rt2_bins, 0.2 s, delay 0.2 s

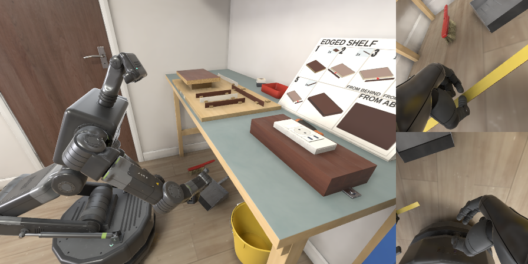R 463 13 289, -80 42 -42, 37 -20 -91, 32, tips 15 23 124, 24 71 125, 6 71 125, -10 40 66, -22 39 60. L 280 325 69, 1 1 -100, -83 -55 -1, 0, tips 18 -36 106, 19 -58 108, 6 -43 74, -10 -40 66, -21 -39 60. Base. Camera 443 -743 1147, 13 86 -49, 98 -17 -3

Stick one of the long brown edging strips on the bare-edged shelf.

0 128 128 128 128 128 128 169 128 128 128 128 128 128 128 128 128 128 128 128 128 128 128 146 113 145 130 124 106 254 127 127 128 128 128 128 128 128 128 128 128 128 128 128 128 128 128 128
